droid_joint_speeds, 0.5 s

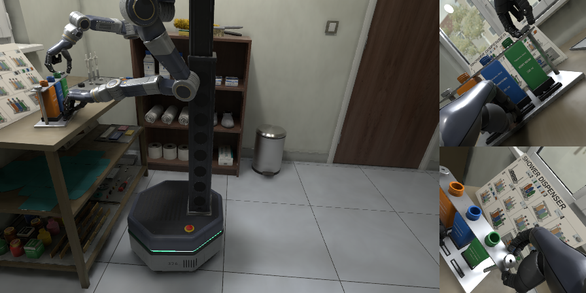R joints 41 70 -87 99 53 -63 30, 520 -84 925, 0 0 -100, 87 50 0, 37, tips 14 20 124, 24 72 125, 6 71 125, -10 40 61, -21 39 55. L joints 30 -28 -44 98 -87 -14 71, 438 51 790, 58 -2 -82, -82 2 -58, 0, tips 12 -48 121, 21 -49 125, 4 -53 127, -12 -47 121, -28 -49 110. Torso joints 577. Base. Camera -144 1173 1199, -5 -89 -45, -100 3 5

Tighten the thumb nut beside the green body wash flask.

[-0.14, 0.05, 0.19, -0.67, 1.35, -0.19, -2.42, 0.62, 0.001, 0.003, 0.001, 0.000, 0.001, 0.002, 0.000, 0.000, 0.000, 0.000, -0.001, 0.005, -0.001, 0.000, 0.003, 0.00, 0.00, 0.00, 0.00, 0.00, 0.00, 0.00, 1.00, 0.000, 0.000, 0.000, 0.000, 0.000, 0.000, 0.000, 0.000, 0.000, 0.000, 0.000, 0.000, 0.000, 0.000, 0.000, 0.000, 0.000, 0.000, 0.000]
